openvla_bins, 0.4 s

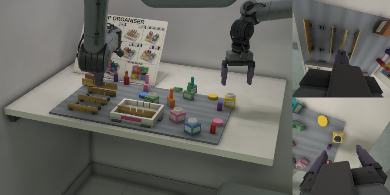R 356 -64 1771, -3 92 40, 99 -3 14, 94. L -191 -62 1824, -3 91 40, 33 -37 87, 3. Base. Camera 767, 3 -92 -40

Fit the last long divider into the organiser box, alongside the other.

128 128 128 128 128 128 255 168 141 98 128 128 128 0 128 128 128
